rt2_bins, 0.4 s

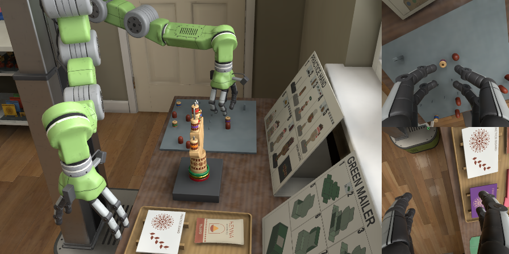R 201 -564 134, 0 1 -100, 98 -20 -1, 126, tips 18 -74 147, 18 74 147, -18 74 147, -18 -74 147. L 452 72 71, 0 0 -100, -41 -91 0, 33, tips 18 25 146, 18 -25 147, -18 -25 146, -18 24 146. Base. Camera 533 -1164 771, -14 84 -53, 99 13 -5

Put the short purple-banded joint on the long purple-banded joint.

0 128 128 128 128 128 128 0 128 128 128 128 128 128 128 128 128 128 128 128 129 137 120 128 128 72 187 128 128 128 128 128 128 128 128 128 128 128 128 128 128 128
